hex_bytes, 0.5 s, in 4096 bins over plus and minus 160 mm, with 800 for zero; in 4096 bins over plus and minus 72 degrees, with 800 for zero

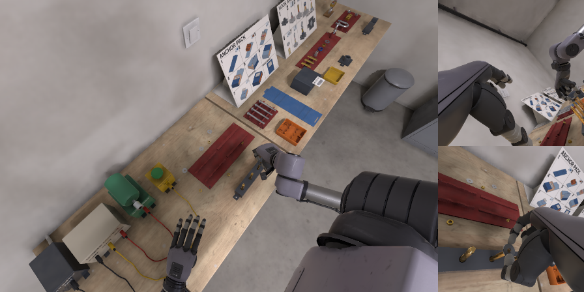R 177 764 313, 4 100 -1, -37 2 93, 9, tips 15 28 109, 22 60 109, 5 45 65, -12 42 58, -27 39 53. L -64 675 41, 28 43 86, -13 91 -40, 96, tips 15 12 123, 26 -105 124, 5 -106 125, -16 -106 122, -40 -102 103. Base. Head -52 63. Camera 1669, 0 89 45, 100 0 0

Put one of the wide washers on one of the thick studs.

7FD7FF82E800800800FFF800800800800800800800800800800800800800800800800800800800800800000800800800800800800800800800800800800800800800800800800800800
